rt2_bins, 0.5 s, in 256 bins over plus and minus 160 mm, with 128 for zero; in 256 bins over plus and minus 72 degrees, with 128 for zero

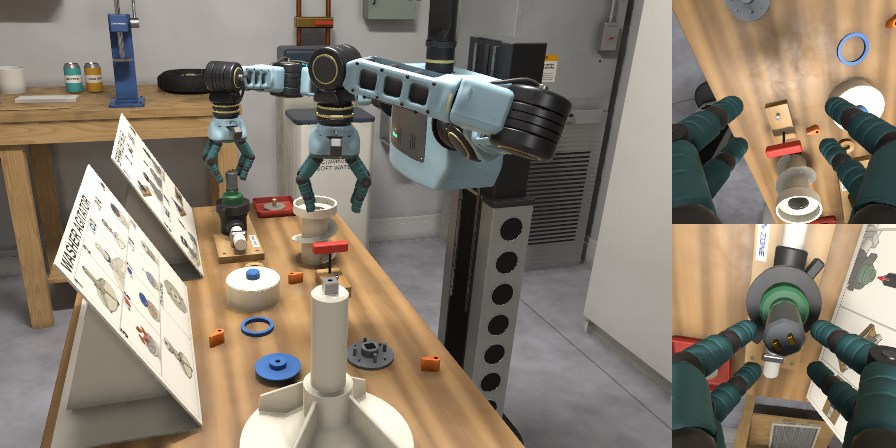R 498 -138 156, 0 0 -100, 98 18 0, 38, tips 19 -27 131, 19 27 131, -19 27 131, -19 -27 131. L 370 300 229, 0 -1 -100, 97 -25 0, 59, tips 19 38 131, 19 -38 131, -19 -38 131, -19 38 131. Base. Camera 636 1230 568, -26 -89 -37, -96 27 2

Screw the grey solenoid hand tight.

0 133 130 127 128 128 157 168 128 128 128 128 128 128 128 128 128 128 128 128 128 128 128 128 128 128 119 128 128 128 128 128 128 128 128 128 128 128 128 128 128 128
